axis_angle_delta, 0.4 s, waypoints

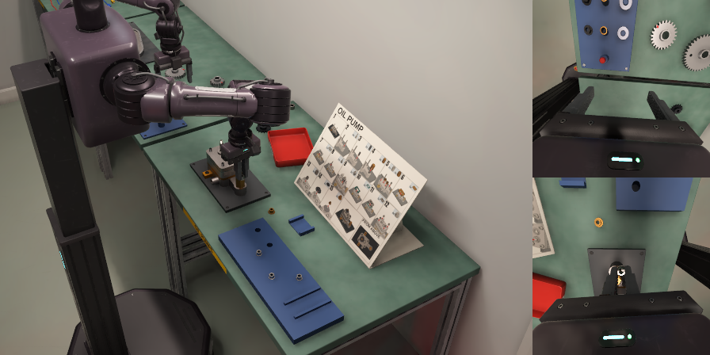R 382 -119 96, 0 0 -100, -99 -11 0, 12. L 371 355 171, 0 0 -100, 100 1 0, 98. Base. Camera -247 -1406 1256, 37 68 -63, 87 -49 0

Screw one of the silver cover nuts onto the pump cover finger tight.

right position: 3.3 8.4 1.6; rotation: 0.01 0.00 1.00 29.3; gripper: 0.0
left position: 0.0 0.0 0.0; rotation: 0.99 -0.12 0.03 0.1
base: 0.0 0.0 0.0
